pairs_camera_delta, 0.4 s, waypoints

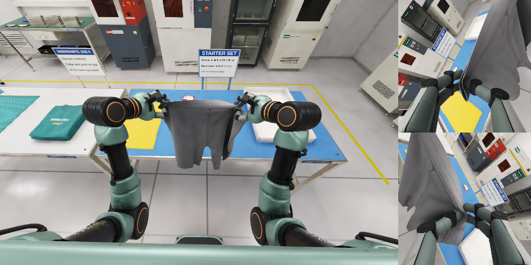R 146 -100 562, -36 -26 90, 42 -90 -10, 0, tips 0 -10 143, 12 5 143, -12 6 144. L -127 -106 561, 40 -24 88, 39 92 8, 0, tips 0 5 142, 12 -8 145, -12 -7 145. Base. Head 1 51. Camera 898, 0 -62 -78

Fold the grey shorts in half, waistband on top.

R: position x=+1 y=+0 z=+0 rotation rx=-0.4 ry=+0.2 rz=+0.1 thumb thumb_x=+0 thumb_y=+16 thumb_z=-8 index index_x=+0 index_y=-9 index_z=-4 middle middle_x=+0 middle_y=-9 middle_z=-4 | L: position x=-2 y=+0 z=+0 rotation rx=+0.0 ry=+0.1 rz=-0.1 thumb thumb_x=+0 thumb_y=-14 thumb_z=-8 index index_x=+0 index_y=+13 index_z=-6 middle middle_x=+0 middle_y=+13 middle_z=-6 | base forward=-17 left=-10 turn_left=+0.0
